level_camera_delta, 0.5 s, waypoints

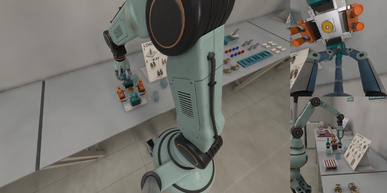R -133 490 423, -1 100 -2, -93 0 37, 15, tips 0 -15 146, 14 8 146, -13 7 146. Base. Camera 665, 0 87 50, 100 0 0

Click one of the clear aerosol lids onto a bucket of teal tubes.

R507467520500483501540t500480501i517509500m483510501 B500501500
